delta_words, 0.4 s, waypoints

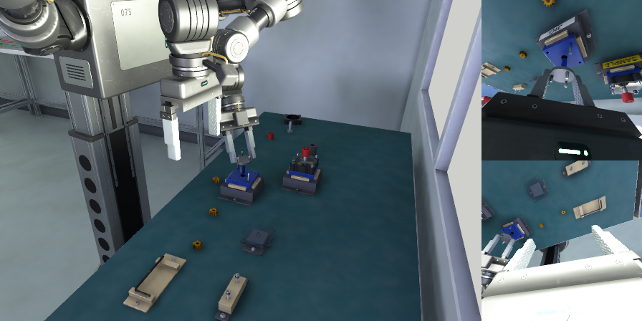R -80 260 569, 0 100 0, -50 0 -86, 110. L 9 410 796, 21 88 -42, 89 0 46, 44. Base. Camera 515, 0 47 88, 100 -1 0

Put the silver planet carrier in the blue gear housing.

R right 0 L down 6 tipaway 0 close 10 B500500500
